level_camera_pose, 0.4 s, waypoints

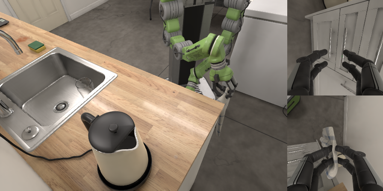R 327 649 567, 34 90 -26, 73 -43 -54, 0, tips 19 -9 144, 18 6 143, -18 9 144, -18 -8 144. L 173 960 735, -43 57 -70, -30 -82 -49, 39, tips 18 28 147, 18 -28 147, -18 -28 147, -18 28 147. Camera 1511, -6 74 67, 100 9 0
R582662392534590474573457446000t500500500i500500500m500500500r500500500 L543740434457557430470418451039t500500500i500500500m500500500r500500500

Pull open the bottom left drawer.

R582678392534590474573457446000t499521488i500473483m500471482r500530482 L543756434458557430470418451040
